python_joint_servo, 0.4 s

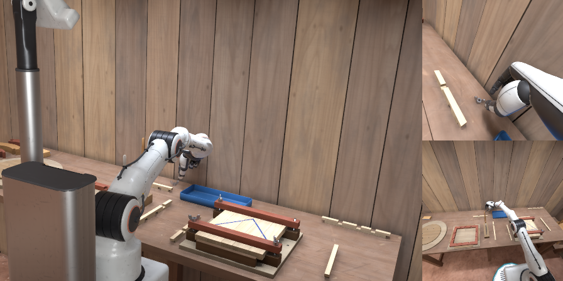R joints -8 67 43 45 39 -67, 931 262 67, 14 32 -94, 83 47 28, 9, tips 21 45 177, 22 88 178, 9 62 106, -14 57 94, -30 56 85. Torso joints 530. Base. Camera -825 -661 790, 88 39 -27, 42 -91 6
arm.servo_j([-0.134, 1.171, 0.742, 0.789, 0.679, -1.172])
arm.gripper.move(0.009)
arm.move_thumb(0.021, 0.045, 0.177)
arm.move_index(0.022, 0.088, 0.178)
arm.move_middle(0.009, 0.062, 0.106)
arm.move_ring(-0.014, 0.057, 0.094)
arm.move_little(-0.030, 0.056, 0.085)
torso.move(0.530)
base.move(0.000, 0.000, 0.000)

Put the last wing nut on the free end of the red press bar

arm.servo_j([-0.122, 1.302, 0.603, 0.891, 0.765, -1.364])
arm.move_middle(0.009, 0.062, 0.105)
